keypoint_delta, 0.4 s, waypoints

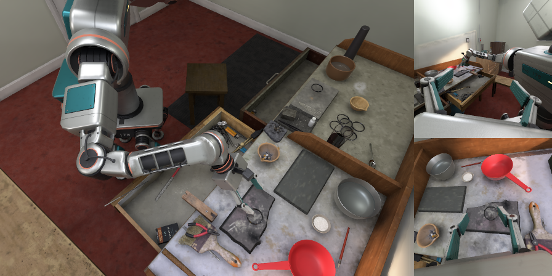R 161 783 298, 57 78 -25, -44 4 -90, 80. L -63 519 1103, -12 7 -99, -97 19 13, 144. Camera 1007, 1 83 56, 100 -1 0

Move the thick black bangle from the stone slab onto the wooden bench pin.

R528564473485514489474507495 L500500500500500500500500500
